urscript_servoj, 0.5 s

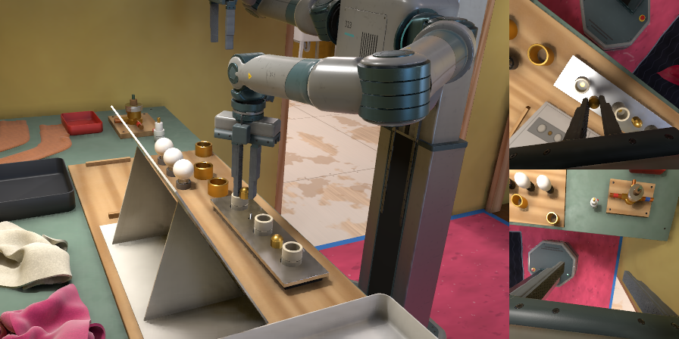R joints 61 87 -27 133 -67 115 -130, 335 -457 303, 0 0 -100, 0 -100 0, 128. L joints 90 42 -98 122 85 -83 126, 504 181 94, 0 0 -100, -73 69 0, 23. Torso joints 706. Base. Camera 894 1105 567, -37 -84 -39, -92 39 4
servoj([1.0619, 1.5232, -0.4769, 2.3160, -1.1661, 2.0033, -2.2720]) # right
rq_move(0) # right
servoj([1.5633, 0.7408, -1.7022, 2.1247, 1.4917, -1.4557, 2.2048]) # left
rq_move(210) # left
set_torso([0.706])
set_base([0.000, 0.000, 0.0000])

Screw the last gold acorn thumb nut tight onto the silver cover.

servoj([1.0619, 1.5228, -0.4771, 2.3165, -1.1669, 2.0042, -2.2713]) # right
servoj([1.5017, 0.7876, -1.6999, 2.1410, 1.4320, -1.4474, 2.6787]) # left
rq_move(230) # left
set_base([0.000, 0.000, 0.0002])
